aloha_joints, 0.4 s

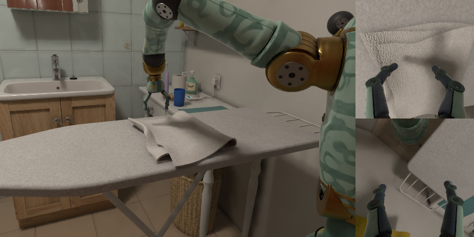R joints 88 8 -65 97 87 -115 -3, 352 45 1054, 0 0 -100, 0 100 0, 83, tips 0 -50 96, 0 49 97. L joints 30 121 -67 95 128 -47 98, 200 532 946, 15 -3 -99, 65 -75 12, 50, tips 0 31 97, 0 -30 97. Torso joints 377. Camera -543 208 1195, 89 31 -33, 34 -94 5
[0.518, 2.113, -1.167, 1.666, 2.238, -0.829, 1.707, 0.61, 0.000, 0.031, 0.097, 0.000, -0.030, 0.097, 1.538, 0.145, -1.128, 1.699, 1.511, -2.007, -0.055, 1.00, 0.000, -0.050, 0.096, 0.000, 0.049, 0.097, 0.377]

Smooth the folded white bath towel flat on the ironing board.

[0.580, 2.015, -1.266, 1.633, 2.304, -0.753, 1.649, 0.61, 0.000, 0.031, 0.097, 0.000, -0.031, 0.097, 1.538, 0.145, -1.128, 1.700, 1.511, -2.008, -0.055, 1.00, 0.000, -0.049, 0.096, 0.000, 0.049, 0.097, 0.377]
